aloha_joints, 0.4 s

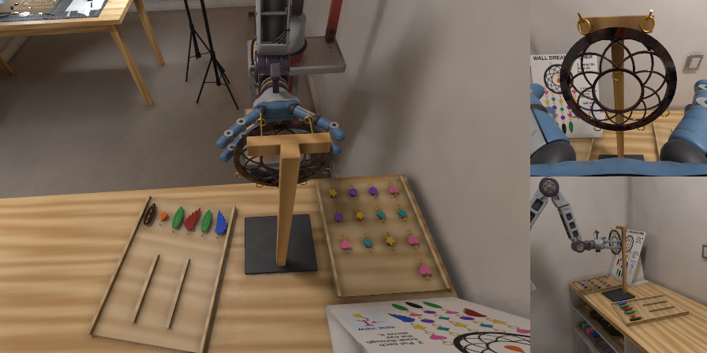R joints 10 30 134 -10 -74 93, 858 -67 1191, 100 0 0, 0 -100 0, 126, tips 19 -101 127, 18 102 128, -18 102 129, -18 -101 129. Torso joints 513. Base. Camera 1146 -105 1551, -56 1 -83, 6 100 -2
[0.174, 0.521, 2.336, -0.183, -1.289, 1.624, 1.00, 0.019, -0.101, 0.127, 0.018, 0.102, 0.128, -0.018, 0.102, 0.129, -0.018, -0.101, 0.129, 0.513, 0.000, 0.000, 0.000]

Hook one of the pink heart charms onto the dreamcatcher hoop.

[0.192, 0.517, 2.436, -0.196, -1.385, 1.610, 1.00, 0.019, -0.101, 0.128, 0.018, 0.103, 0.128, -0.018, 0.103, 0.129, -0.018, -0.103, 0.128, 0.513, 0.000, 0.000, 0.000]
